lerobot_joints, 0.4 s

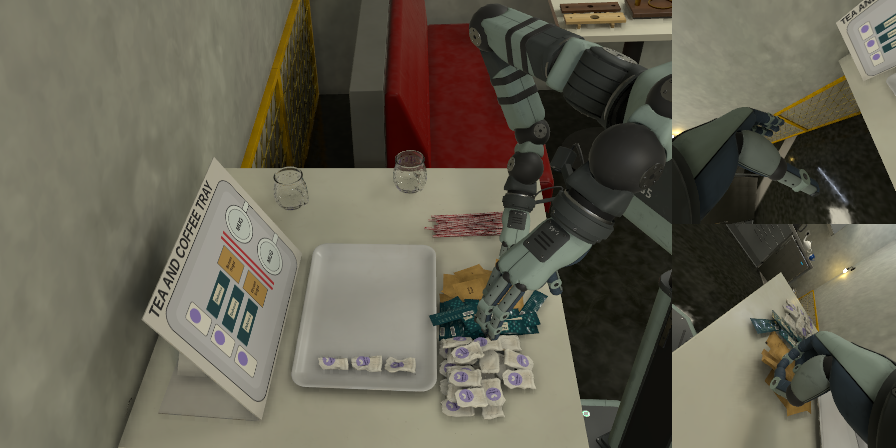R joints 117 87 -36 130 -39 -1 -157, 165 -266 30, 18 6 -98, 61 78 16, 0, tips 14 33 91, 16 43 92, 6 37 54, -8 35 49. L joints 163 21 48 113 52 -20 -4, 471 116 457, 0 0 -100, -100 0 0, 81, tips 13 10 103, 18 -89 104, 3 -89 105, -11 -90 102. Torso joints 839. Base. Camera 842 529 1065, -27 -70 -66, -91 42 -7
{"right_j1.pos": 117.4, "right_j2.pos": 86.8, "right_j3.pos": -36.0, "right_j4.pos": 129.7, "right_j5.pos": -39.0, "right_j6.pos": -0.7, "right_j7.pos": -157.1, "right_grip.pos": 0, "right_thumb_x.pos": 14.4, "right_thumb_y.pos": 33.5, "right_thumb_z.pos": 90.9, "right_index_x.pos": 15.8, "right_index_y.pos": 43.1, "right_index_z.pos": 92.5, "right_middle_x.pos": 5.7, "right_middle_y.pos": 37.1, "right_middle_z.pos": 54.0, "right_ring_x.pos": -8.5, "right_ring_y.pos": 35.3, "right_ring_z.pos": 48.5, "left_j1.pos": 162.5, "left_j2.pos": 20.9, "left_j3.pos": 47.8, "left_j4.pos": 113.1, "left_j5.pos": 52.3, "left_j6.pos": -20.2, "left_j7.pos": -3.5, "left_grip.pos": 100, "left_thumb_x.pos": 12.6, "left_thumb_y.pos": 10.3, "left_thumb_z.pos": 103.3, "left_index_x.pos": 17.8, "left_index_y.pos": -89.0, "left_index_z.pos": 104.3, "left_middle_x.pos": 3.4, "left_middle_y.pos": -89.5, "left_middle_z.pos": 105.3, "left_ring_x.pos": -10.6, "left_ring_y.pos": -90.1, "left_ring_z.pos": 102.1, "t1.pos": 839.0, "forward.pos": 0.0, "left.pos": 0.0, "turn_left.pos": 0.0}

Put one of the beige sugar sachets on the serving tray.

{"right_j1.pos": 116.9, "right_j2.pos": 85.5, "right_j3.pos": -36.8, "right_j4.pos": 130.5, "right_j5.pos": -40.8, "right_j6.pos": -0.7, "right_j7.pos": -157.1, "right_grip.pos": 0, "right_thumb_x.pos": 15.1, "right_thumb_y.pos": 38.5, "right_thumb_z.pos": 88.7, "right_index_x.pos": 16.7, "right_index_y.pos": 38.1, "right_index_z.pos": 88.9, "right_middle_x.pos": 5.7, "right_middle_y.pos": 37.1, "right_middle_z.pos": 53.9, "right_ring_x.pos": -8.4, "right_ring_y.pos": 35.2, "right_ring_z.pos": 48.6, "left_j1.pos": 162.6, "left_j2.pos": 20.9, "left_j3.pos": 47.8, "left_j4.pos": 113.1, "left_j5.pos": 52.3, "left_j6.pos": -20.3, "left_j7.pos": -3.5, "left_grip.pos": 100, "left_thumb_x.pos": 12.6, "left_thumb_y.pos": 10.3, "left_thumb_z.pos": 103.3, "left_index_x.pos": 17.8, "left_index_y.pos": -89.0, "left_index_z.pos": 104.3, "left_middle_x.pos": 3.4, "left_middle_y.pos": -89.5, "left_middle_z.pos": 105.3, "left_ring_x.pos": -10.6, "left_ring_y.pos": -90.1, "left_ring_z.pos": 102.1, "t1.pos": 839.0, "forward.pos": -0.2, "left.pos": 0.0, "turn_left.pos": 0.0}
